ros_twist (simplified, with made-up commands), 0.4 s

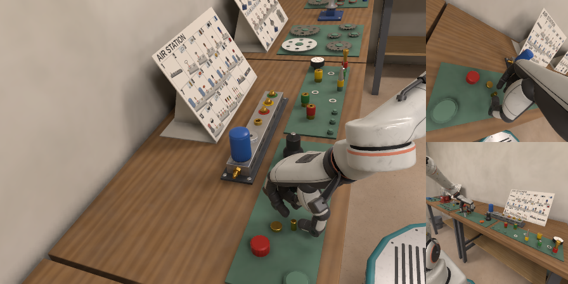R 496 309 21, 0 0 -100, 87 -49 0, 12, tips 24 43 155, 25 90 157, 9 62 105, -14 57 94, -30 56 84. Base. Camera 396 801 598, 38 -72 -58, -92 -37 -13

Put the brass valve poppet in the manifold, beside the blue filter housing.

twist: {linear: {x: 0.000, y: -0.001, z: -0.023}, angular: {x: 0.00, y: 0.00, z: 0.00}}
gripper: {position: 0.012}
thumb: {thumb_x: 0.000, thumb_y: 0.000, thumb_z: 0.000}
index: {index_x: 0.000, index_y: 0.000, index_z: 0.000}
middle: {middle_x: 0.000, middle_y: 0.000, middle_z: 0.000}
ring: {ring_x: 0.000, ring_y: 0.000, ring_z: 0.000}
little: {little_x: 0.000, little_y: 0.000, little_z: 0.000}
cmd_vel: {linear: {x: 0.000, y: 0.000}, angular: {z: 0.000}}
